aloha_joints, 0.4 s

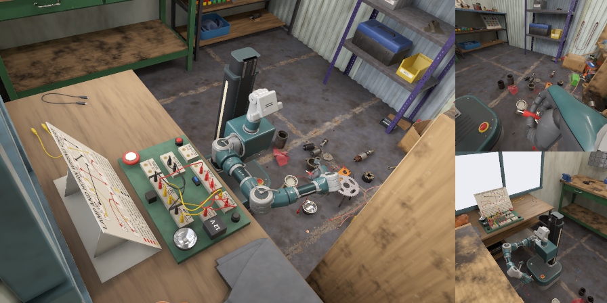R joints 98 10 -83 84 139 -78 -19, 360 169 540, -52 -13 -85, -25 97 0, 0, tips 18 35 106, 19 56 108, 7 45 63, -10 43 56, -22 42 50. Torso joints 97. Base. Camera 867 -892 1791, -49 46 -74, 56 81 14
[1.706, 0.168, -1.447, 1.458, 2.433, -1.365, -0.338, 0.00, 0.018, 0.035, 0.106, 0.019, 0.056, 0.108, 0.007, 0.045, 0.063, -0.010, 0.043, 0.056, -0.022, 0.042, 0.050, 0.097, 0.000, 0.000, 0.000]

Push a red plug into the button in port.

[1.706, 0.168, -1.447, 1.458, 2.433, -1.365, -0.338, 0.00, 0.018, 0.043, 0.101, 0.020, 0.049, 0.104, 0.007, 0.044, 0.063, -0.011, 0.043, 0.056, -0.022, 0.042, 0.050, 0.097, 0.000, 0.000, 0.000]
